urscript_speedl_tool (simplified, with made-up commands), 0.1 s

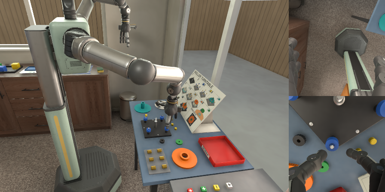R 169 622 793, 0 100 0, 37 1 93, 33, tips 0 -26 145, 23 85 142, 0 24 147, -23 84 142. L -139 280 1366, 0 100 0, 34 0 -94, 126, tips 0 76 145, 23 -74 147, 0 -74 147, -23 -74 147. Base. Camera 696, 2 48 88, 100 -4 0

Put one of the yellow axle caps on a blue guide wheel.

right: speedl(in_tool([-0.119, 0.132, 0.024, -0.01, 0.00, 0.35]), a=5)
right: rq_move(184)
right: set_thumb([0.000, 0.010, 0.005])
right: set_index([0.000, 0.028, -0.025])
right: set_middle([0.000, 0.000, 0.000])
right: set_ring([0.000, 0.043, -0.031])
left: speedl(in_tool([0.000, 0.000, 0.000, 0.00, 0.00, 0.00]), a=5)
left: rq_move(0)
left: set_thumb([0.000, 0.000, 0.000])
left: set_index([0.000, 0.000, 0.000])
left: set_middle([0.000, 0.000, 0.000])
left: set_ring([0.000, 0.000, 0.000])
set_base([0.000, 0.000, 0.00])
